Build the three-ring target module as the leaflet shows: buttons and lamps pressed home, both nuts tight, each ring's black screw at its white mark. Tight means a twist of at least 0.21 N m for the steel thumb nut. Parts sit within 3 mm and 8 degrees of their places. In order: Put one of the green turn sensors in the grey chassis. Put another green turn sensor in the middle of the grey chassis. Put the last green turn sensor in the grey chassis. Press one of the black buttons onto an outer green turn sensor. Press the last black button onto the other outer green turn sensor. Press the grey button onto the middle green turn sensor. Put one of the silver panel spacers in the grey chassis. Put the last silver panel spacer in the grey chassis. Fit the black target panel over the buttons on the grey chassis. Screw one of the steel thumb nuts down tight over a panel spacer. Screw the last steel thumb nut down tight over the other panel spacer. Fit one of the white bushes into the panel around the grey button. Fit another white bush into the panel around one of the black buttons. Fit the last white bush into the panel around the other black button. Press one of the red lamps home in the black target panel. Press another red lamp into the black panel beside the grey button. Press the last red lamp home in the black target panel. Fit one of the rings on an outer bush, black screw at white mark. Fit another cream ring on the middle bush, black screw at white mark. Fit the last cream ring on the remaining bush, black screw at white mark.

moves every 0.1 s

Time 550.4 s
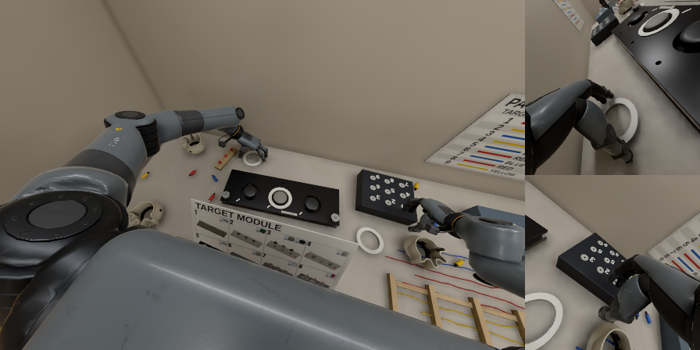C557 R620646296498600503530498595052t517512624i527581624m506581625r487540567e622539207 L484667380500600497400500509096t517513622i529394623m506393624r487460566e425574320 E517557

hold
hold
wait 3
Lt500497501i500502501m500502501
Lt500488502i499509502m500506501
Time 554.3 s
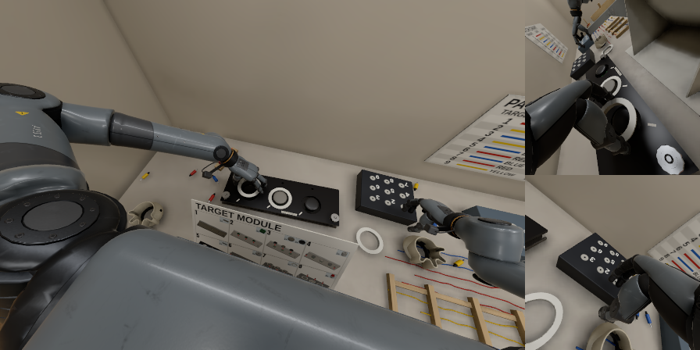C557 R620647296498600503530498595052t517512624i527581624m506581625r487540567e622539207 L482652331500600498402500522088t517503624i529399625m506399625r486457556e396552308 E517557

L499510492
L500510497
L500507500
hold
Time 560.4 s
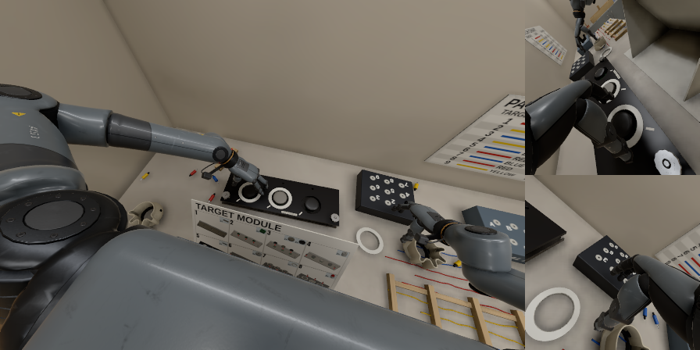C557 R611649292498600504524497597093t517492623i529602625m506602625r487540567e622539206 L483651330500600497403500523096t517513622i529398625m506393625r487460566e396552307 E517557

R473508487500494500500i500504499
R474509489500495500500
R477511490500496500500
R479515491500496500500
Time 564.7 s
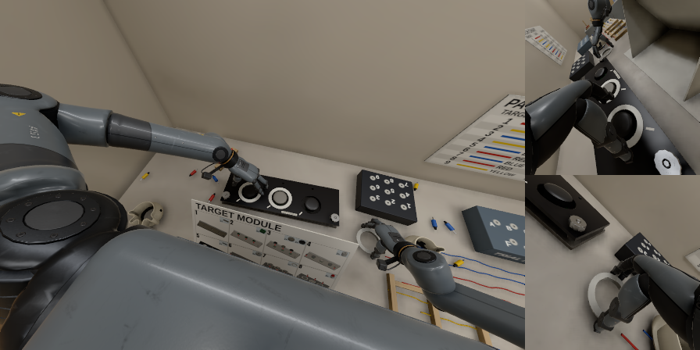C557 R594669283498600504513496599089t517494624i528600625m506600624r487540566e623556208 L483651330500600497403500523096t517513622i529398625m506393625r487460566e396552307 E517557

Rm500492500r500500497
Rr500500497
Rt501515502r500500497
Rr500500497
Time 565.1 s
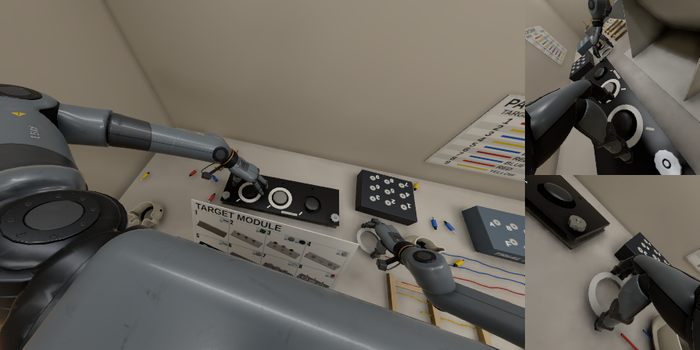C557 R594669283498600504513496599088t516495624i528599625m506599624r487540562e623556208 L483651330500600497403500523096t517513622i529398625m506393625r487460566e396552307 E517557

Rr500500497
hold
R500497500r500501497
R500491500
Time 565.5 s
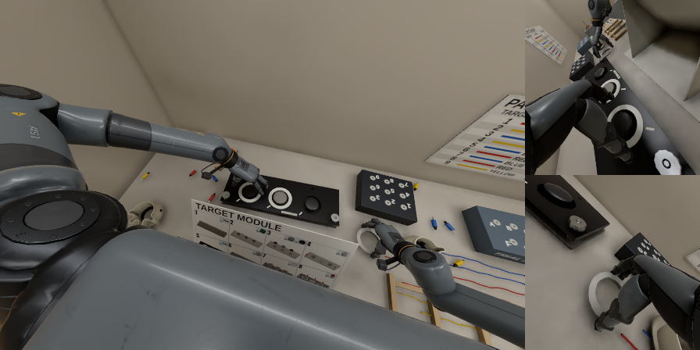C557 R594669283498600504513496599088t516495624i528599625m506599624r487540559e623555208 L483651330500600497403500523096t517513622i529398625m506393625r487460566e396552307 E517557

R500483501
R499475504500498501500r500501499
R495472507500496501500
R491473510500494500500
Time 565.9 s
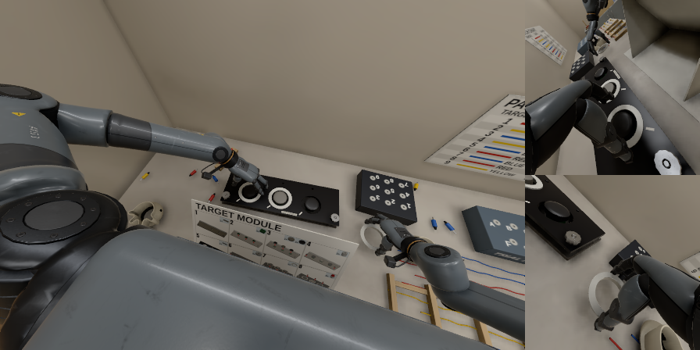C557 R593659285497600504510496599088t516495624i528599625m506599624r487542557e623548207 L483651330500600497403500523096t517513622i529398625m506393625r487460566e396552307 E517557

R488478512500492500500
R484484514500491500500
R481489517500489500500
R478494519500488500500e503505517
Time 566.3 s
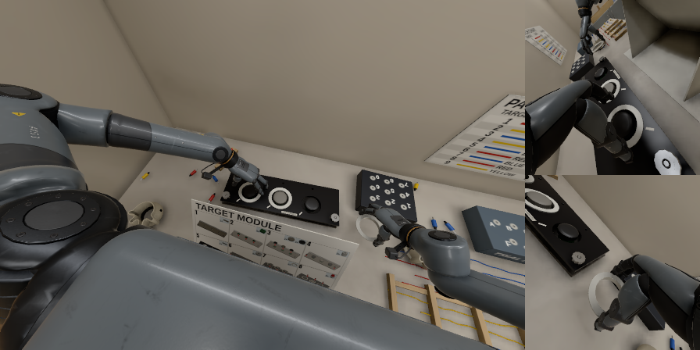C557 R586651291497600503496497600088t516495624i528599625m506599624r487542557e623545209 L483651330500600497403500523096t517513622i529398625m506393625r487460566e396552307 E517557

R475497520500488500500
R475498523501488500500
R476499522500488500500t502514502i499492502r500501499
R476498522500488500500
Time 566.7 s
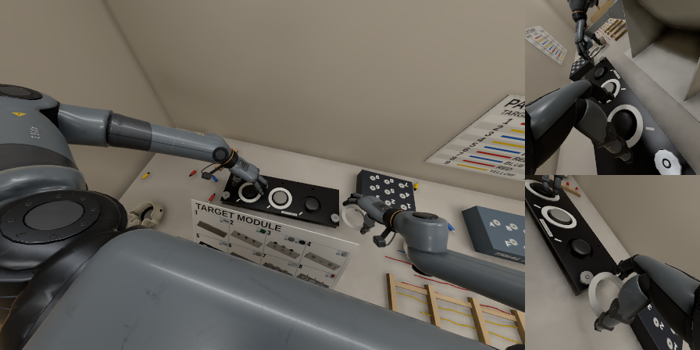C557 R576651300496600503477496597088t517495624i528599625m506599624r486542557e625550219 L483651330500600497403500523096t517513622i529398625m506393625r487460566e396552307 E517557

R475498521500488500500
R474499519500488500500
R473499517500488500500
R472500514501488500500
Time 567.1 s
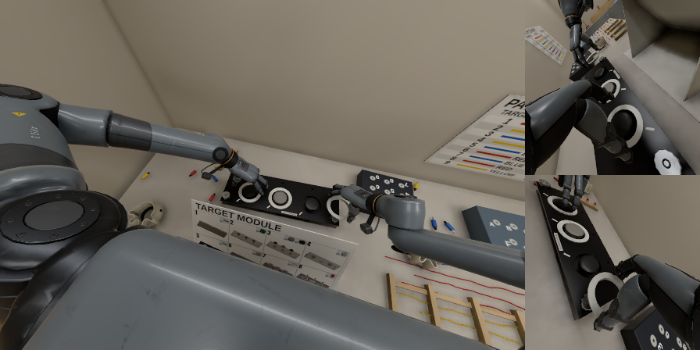C557 R564650309496600502459497591088t517495624i528599625m506599624r486543556e624552231 L483651330500600497403500523096t517513622i529398625m506393625r487460566e396552307 E517557

R471500511501488500500
R469500509500488500500e493499531
R470502507500488500500
R472505507500489500500
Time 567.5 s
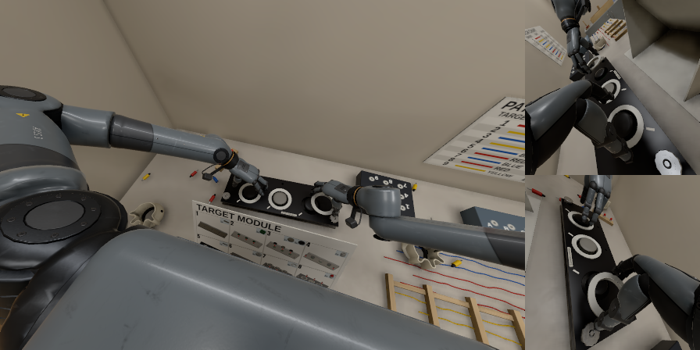C557 R553652312496600502445496583088t517495624i528599625m506599624r486543556e621555244 L483652330500600498403500523096t517513622i529398625m506393625r487460566e396553308 E517557

R477509505500492500500
R486510504500495500500
R492511502500497501500
R497510500
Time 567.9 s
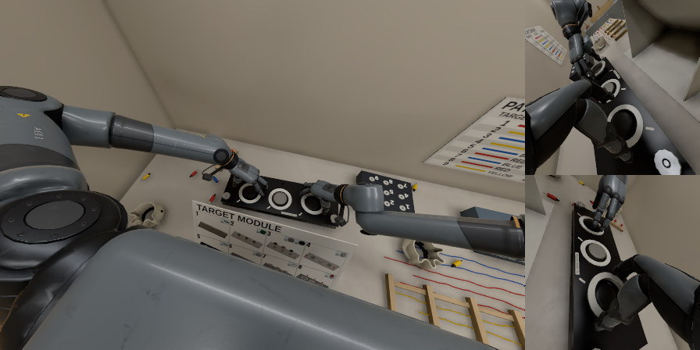C557 R544657315495600501436496577088t517495624i528599625m506599624r486543556e618559251 L483652330500600497403500523096t517513622i529398625m506393625r487460566e396553308 E517557

R499508499
hold
hold
hold
R500500500
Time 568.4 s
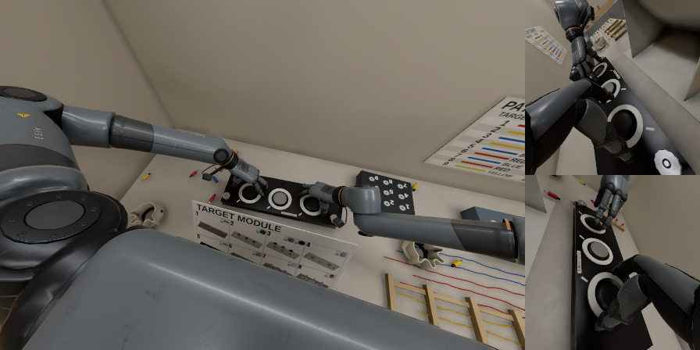C557 R544659314495600501436496577088t517495624i528599625m506599624r486543556e618561251 L483652330500600497403500523096t517513622i529398625m506393625r487460566e396553308 E517557

R501501500
R501502501
R500503501
Rt500515502i500493501m500493501
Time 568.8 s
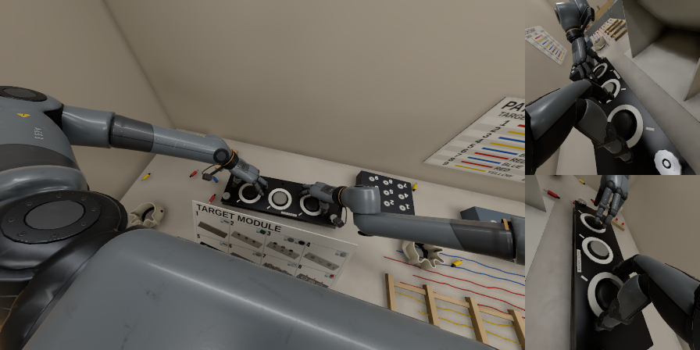C557 R544660315495600501436496577088t517495624i528599625m506599624r486543556e618561251 L483652330500600497403500523096t517513622i529398625m506393625r487460566e396553308 E517557

R500502500
hold
R500501500
R499501500
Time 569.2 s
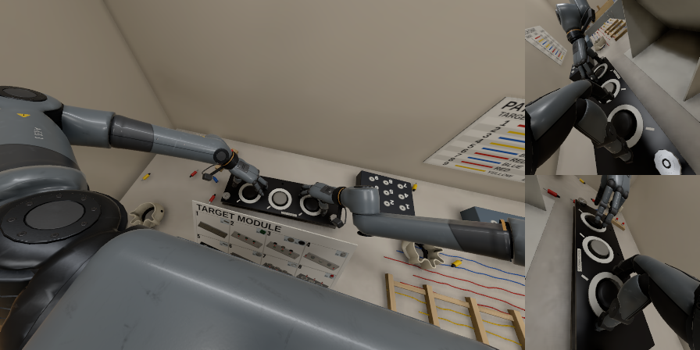C557 R544661315495600501436496577088t517495624i528599625m506599625r486543556e618562251 L483652330500600497403500523096t517513622i529398625m506393625r487460566e396553308 E517557

R500502500
hold
R502503499t500511501i500493501m500493500
R501500499
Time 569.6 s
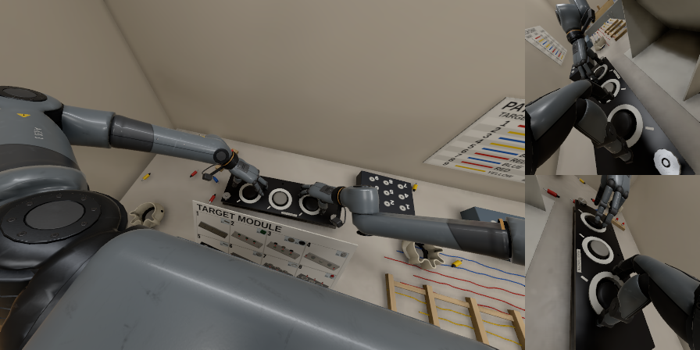C557 R544661315495600501436496577083t517501625i528600625m506600625r486543556e618562251 L483652330500600497403500523096t517513622i529398625m506393625r487460566e397553308 E517557

hold
Rt500511501
hold
hold
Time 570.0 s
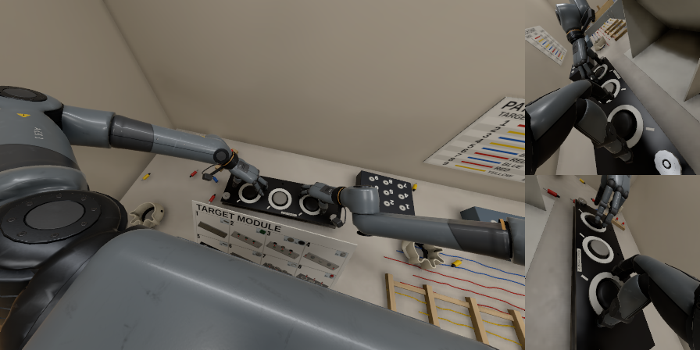C557 R544661315495600501436496577081t516500624i528598625m506598625r486543556e618562251 L483652330500600497403500523096t517513622i529398625m506393625r487460566e396553308 E517557

Rt501511501
Rt501505501i500497501m500496500r500500501
R501500499500499500500t500499500i500499500m500499500
Rt500498500i500501500m500501500
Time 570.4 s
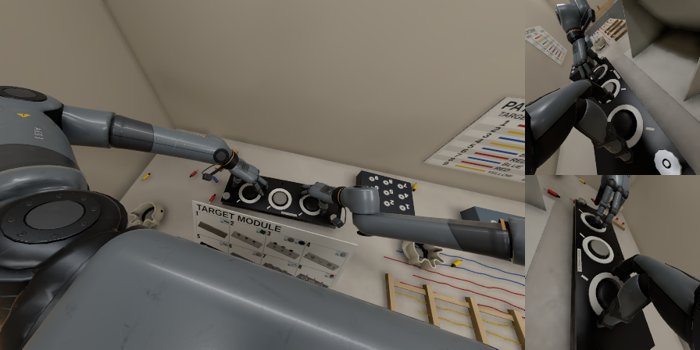C557 R544661315495600501436496577082t517499624i528598625m506598625r486543556e618562251 L483652330500600497403500523096t517513622i529398625m506393625r487460566e396553308 E517557

R500499500t500497500i500503500m500503500r500499501
Rt500497500i500502501m500504500r500499501
Rt500497500i500504500m500504500
Rt500493498i501505498m500506500r500499504
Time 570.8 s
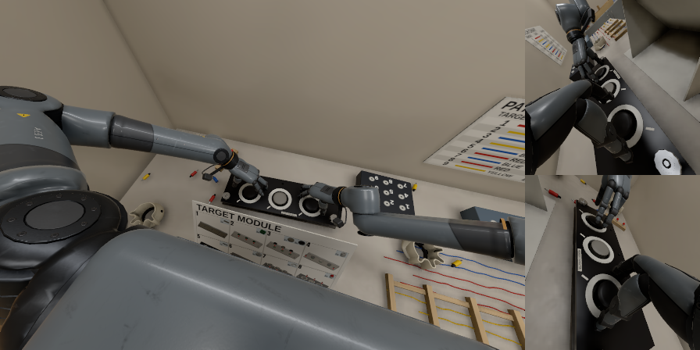C557 R544661315495600501435496576090t516495624i529601625m506602625r487542558e618562251 L483652330500600497403500523096t517513622i529398625m506393625r487460566e396553308 E517557

Rt501493498r500499505
Rr500498506
Rt500497499r500499505
hold
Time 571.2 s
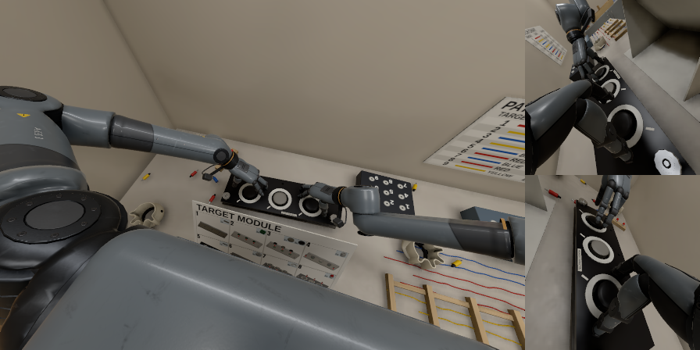C557 R544661315495600501435496576096t517489622i529602625m506607625r487540563e618562251 L483652330500600497403500523096t517513622i529398625m506393625r487460566e396553308 E517557

Rr500500502
Rt500499500
Rr500500501
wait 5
R500499500
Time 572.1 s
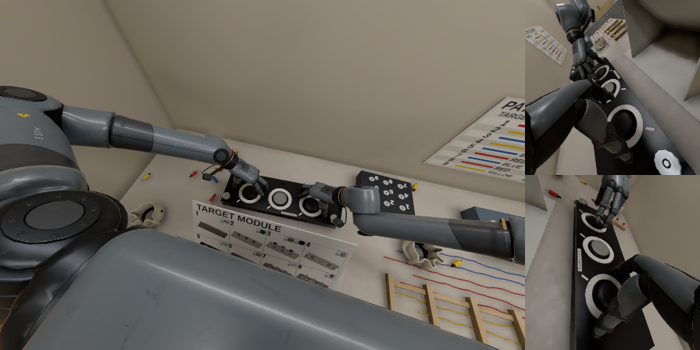C557 R544661315495600501435496576096t517487622i529602625m506607625r487540567e618562251 L483652330500600497403500523096t517513622i529398625m506393625r487460566e396553308 E517557

R500498500
R500495500
R500492500
R500490500
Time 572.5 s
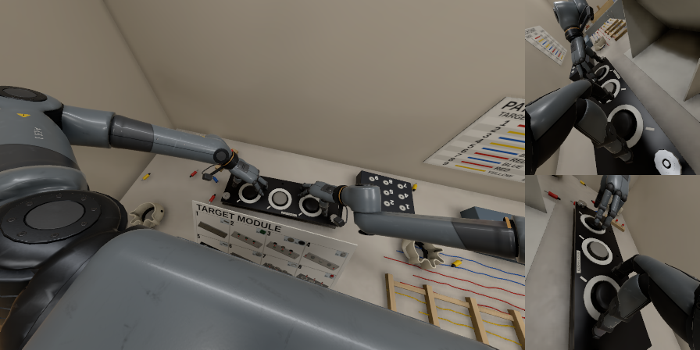C557 R544659315495600501435496576096t517487622i529602625m506607625r487540567e618560251 L483652330500600497403500523096t517513622i529398625m506393625r487460566e396553308 E517557

R500489500
R501488500
R500490500
R500495500
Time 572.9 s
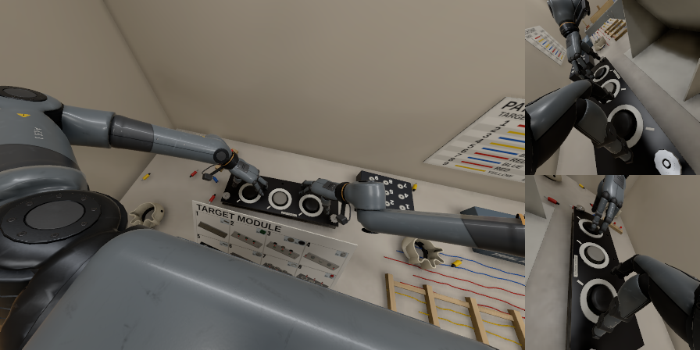C557 R544654315495600501435496576096t517487622i529602625m506607625r487540567e619556251 L483652330500600497403500523096t517513622i529398625m506393625r487460566e396553308 E517557

hold
hold
R504494499
R509488498500500499500
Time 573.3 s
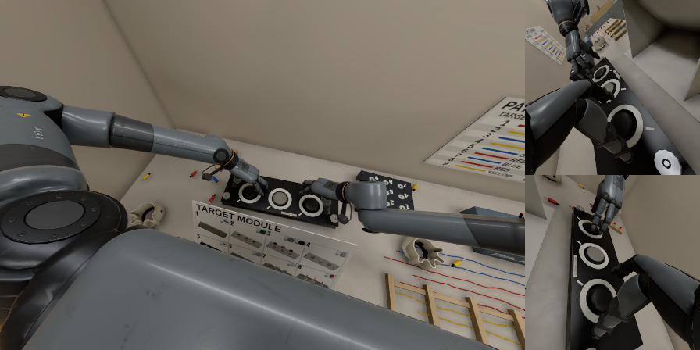C557 R545653315495600501435496576096t517487622i529602625m506607625r487540567e619554251 L483652330500600497403500523096t517513622i529398625m506393625r487460566e396553308 E517557

R513483498
R517480498
R516481497
R514483497499500499500
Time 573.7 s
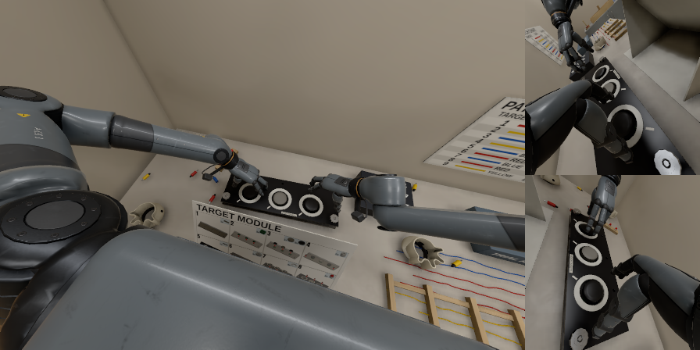C557 R552645314496600501435496576096t517487622i529602625m506607625r487540567e620544246 L483652330500600497403500523096t517513622i529398625m506393625r487460566e396553308 E517557

R511487498
R507491499
hold
hold
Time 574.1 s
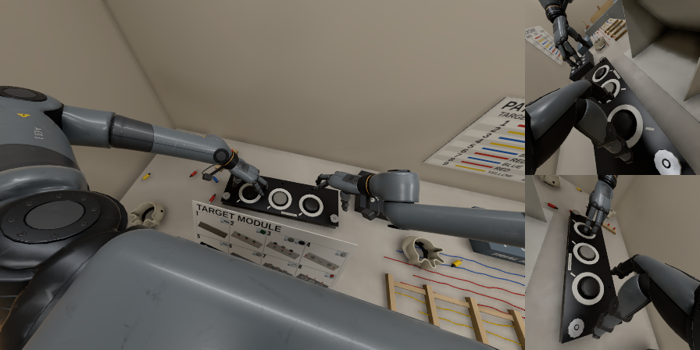C557 R555641313497600500435498576096t517487622i529602625m506607625r487540567e620539245 L483652330500600497403500523096t517513622i529398625m506393625r487460566e396553308 E517557

R500500500
hold
hold
R500499501501500500500
R499498504502499502500
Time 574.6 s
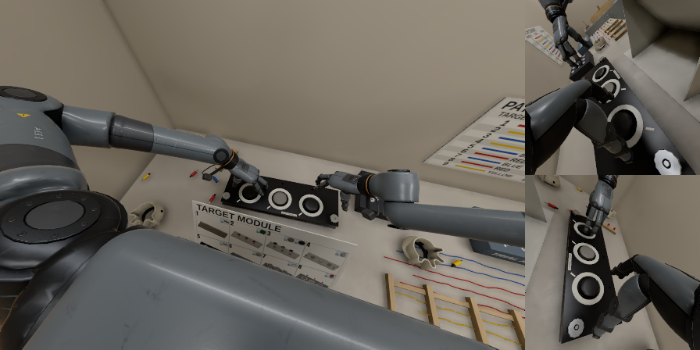C557 R555640313497600501435497576096t517487622i529602625m506607625r487540567e620539245 L483652330500600497403500523096t517513622i529398625m506393625r487460566e396553308 E517557

R500497508504498503500
R501496512506498504500
R502494515507497506500
R504492517508496507500
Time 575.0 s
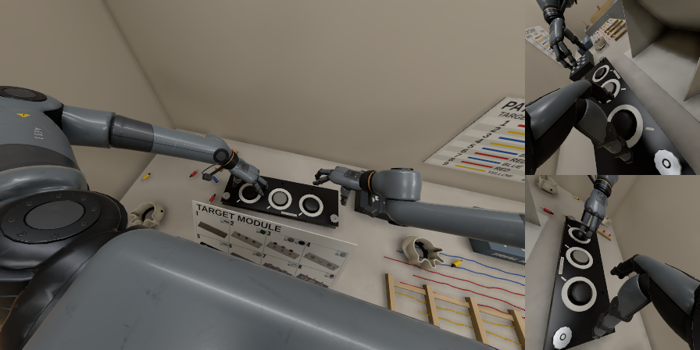C557 R555639318490599509433487573096t517487622i529602625m506607625r487540567e621542243 L483652330500600497403500523096t517513622i529398625m506393625r487460566e396553308 E517557

R508491517510496506500
R513491516511495506500
R519492513511494505500e504519483
R526493509510494504500 Le500500500
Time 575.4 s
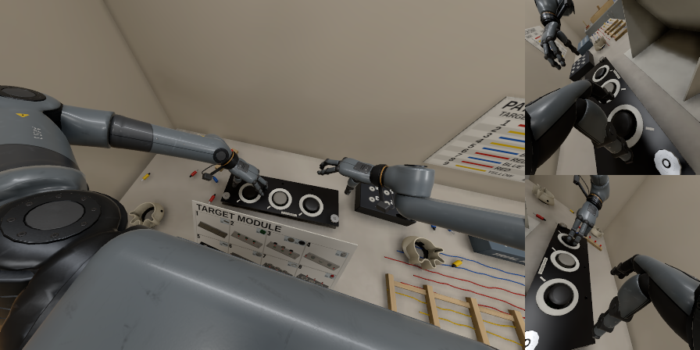C557 R559634325481596521430472565096t517487622i529602625m506607625r487540567e623548237 L483652330500600497403500523096t517513622i529398625m506393625r487460566e396553307 E517557

R532496502509493503500e504518477
R538498497508493501500e503518475 Le501497501
R543504488505493498500e502516475
R548505482504492496500e501511475 Le501498501
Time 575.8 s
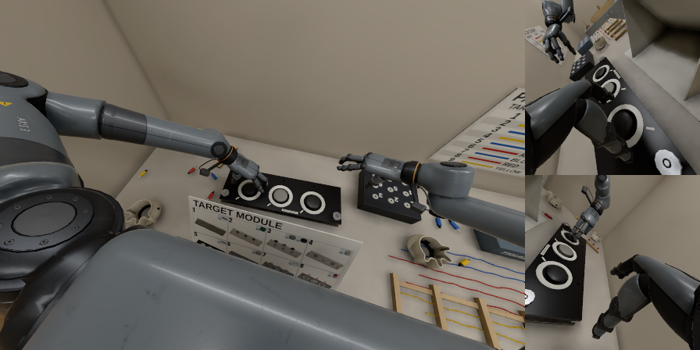C557 R577626325477592532423463552096t517487622i529602625m506607625r487540567e624548227 L483645330500600498403500523096t517513622i529398625m506393625r487460566e396546307 E517557

R551509474501492495500
R554511468497493494500
R553512462495494493500
R552511458493495493500
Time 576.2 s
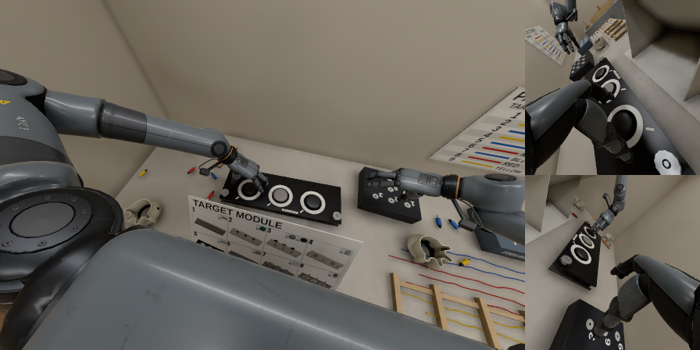C557 R600631311482594528415471544096t517487622i529602625m506607625r487540567e624546218 L483645330500600497403500523096t517513622i529398625m506393625r487460566e396546308 E517557

R551510455490495493500
R547509454489496493500
R542506455489497493500
R536504458489497494500
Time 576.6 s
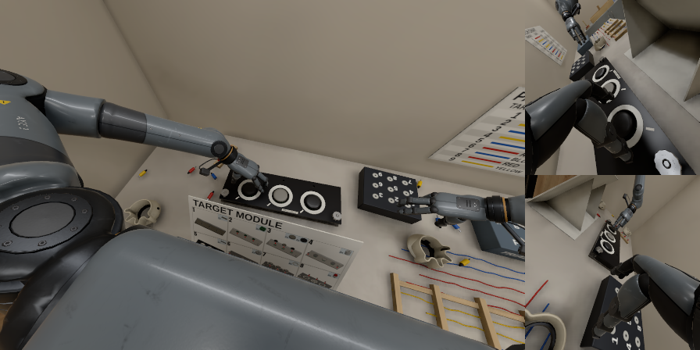C557 R622635290491599513410487541096t517487622i529602625m506607625r487540567e623542212 L483645330500600497403500523096t517513622i529398625m506393625r487460566e396546308 E517557

R530502464490498496500
R524501471492499497500
R516500479494499497500
R510500487496500498500
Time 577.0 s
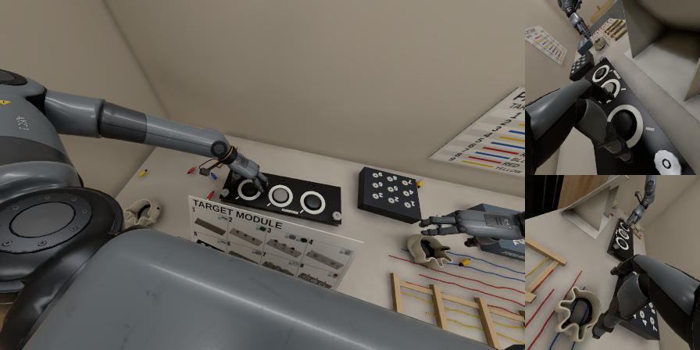C557 R633635277496600501408496540096t517487622i529602625m506607625r487540567e623539210 L483645330500600497403500523096t517513622i529398625m506393625r487460566e396546308 E517557

R504500494
R501500498499500500500
hold
R499500501
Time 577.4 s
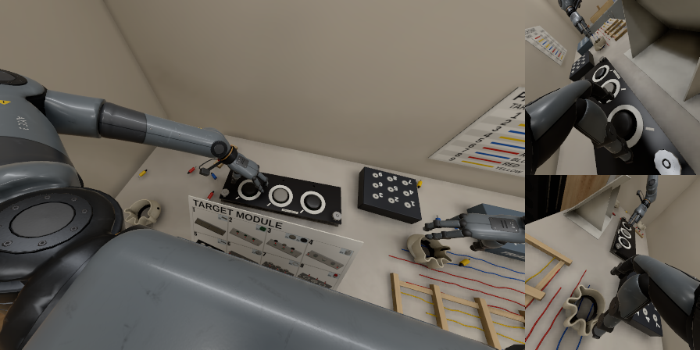C557 R634635275497600499408497540096t517487622i529602625m506607625r487540567e623539209 L483645330500600497403500523096t517513622i529398625m506393625r487460566e396546308 E517557

hold
Lm500503500
Lm500524498
Lm500551481
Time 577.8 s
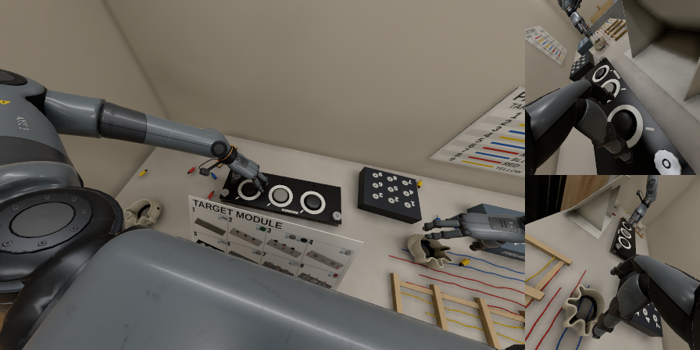C557 R634635275497600499408497540096t517487622i529602625m506607625r487540567e623539209 L483645330500600497403500523096t517513622i529398625m506400625r487460566e396546308 E517557

Li500497499m500554462
Lm500536458
Lm500514472
Lm500504489
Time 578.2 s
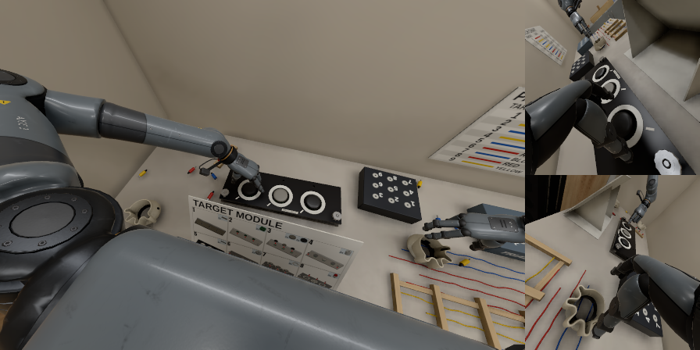C557 R634635275497600499408497540096t517487622i529602625m506607625r487540567e623539209 L483645330500600497403500523071t517513622i529397624m506455582r487460566e396546308 E517557

Lm500502493
Lt500499500i500501500
L496500505500499500500t500494502i500506501
L489500512500497500500t500489501i499511500
